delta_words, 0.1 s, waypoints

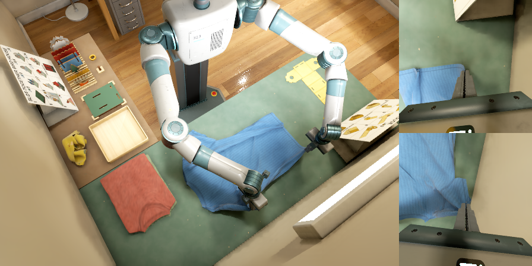R 248 1234 119, 18 95 -25, 56 -31 -77, 3. L 592 1370 428, 0 100 0, 59 0 -81, 2. Base. Camera 1452, 1 94 35, 100 -1 0

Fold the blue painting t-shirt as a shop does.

R left 1 away 1 tipaway 0 close 3 L down 2 near 1 tipaway 0 close 2 B500500500
